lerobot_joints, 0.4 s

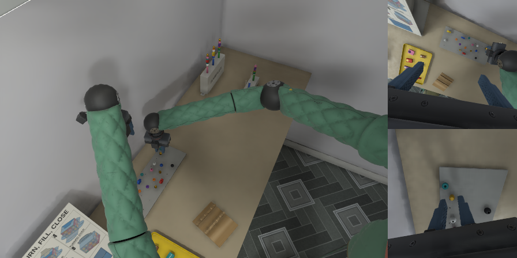R joints 60 41 -74 70 70 -78 -69, 907 -380 48, 0 0 -100, -99 -12 0, 23. L joints 71 0 -51 71 56 -116 55, 888 -150 422, 0 0 -100, 0 -100 0, 110. Torso joints 835. Base. Camera 501 206 1123, 22 -56 -80, -94 -33 -2
{"right_j1.pos": 59.9, "right_j2.pos": 41.3, "right_j3.pos": -73.7, "right_j4.pos": 70.4, "right_j5.pos": 69.8, "right_j6.pos": -78.1, "right_j7.pos": -68.7, "right_grip.pos": 21, "left_j1.pos": 71.4, "left_j2.pos": 0.0, "left_j3.pos": -51.4, "left_j4.pos": 70.6, "left_j5.pos": 55.6, "left_j6.pos": -116.5, "left_j7.pos": 55.5, "left_grip.pos": 100, "t1.pos": 834.8, "forward.pos": 0.0, "left.pos": 0.0, "turn_left.pos": 0.0}

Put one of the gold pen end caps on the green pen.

{"right_j1.pos": 59.4, "right_j2.pos": 40.6, "right_j3.pos": -73.7, "right_j4.pos": 69.1, "right_j5.pos": 69.4, "right_j6.pos": -77.2, "right_j7.pos": -69.1, "right_grip.pos": 21, "left_j1.pos": 71.4, "left_j2.pos": 0.0, "left_j3.pos": -51.4, "left_j4.pos": 70.5, "left_j5.pos": 55.6, "left_j6.pos": -116.4, "left_j7.pos": 55.4, "left_grip.pos": 100, "t1.pos": 834.7, "forward.pos": 0.0, "left.pos": 0.0, "turn_left.pos": 0.0}
